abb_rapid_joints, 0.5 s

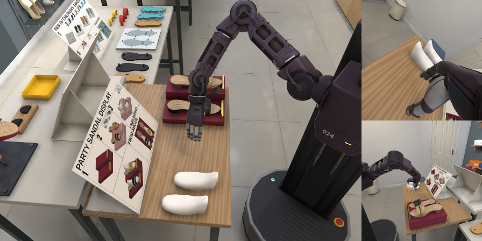R joints 21 120 -58 115 -33 28 108, 305 -418 100, -3 -7 -100, 80 60 -7, 67, tips 13 0 104, 17 79 107, 4 81 105, -11 80 102, -23 80 90. Torso joints 555. Base. Camera 835 29 916, -47 -48 -74, -68 73 -5
MoveAbsJ [21.4,120.1,-57.8,115.5,-32.8,28.0,108.3], vmax, fine, tool0;
g_MoveTo 67.2;
Set_thumb [12.7,0.5,104.3];
Set_index [17.3,79.2,107.0];
Set_middle [3.8,81.3,105.1];
Set_ring [-10.8,79.8,102.4];
Set_little [-22.9,79.8,89.9];
Set_torso [555.3];
Set_base [0.0,0.0,0.0];

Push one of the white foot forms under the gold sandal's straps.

MoveAbsJ [-20.8,132.2,-14.8,121.7,-33.7,13.8,137.1], vmax, fine, tool0;
g_MoveTo 66.7;
Set_thumb [12.7,-0.5,104.3];
Set_index [18.1,82.6,105.1];
Set_middle [3.7,78.2,105.2];
Set_ring [-10.8,80.1,102.4];
Set_little [-22.9,79.6,90.0];
Set_base [0.0,0.1,0.0];
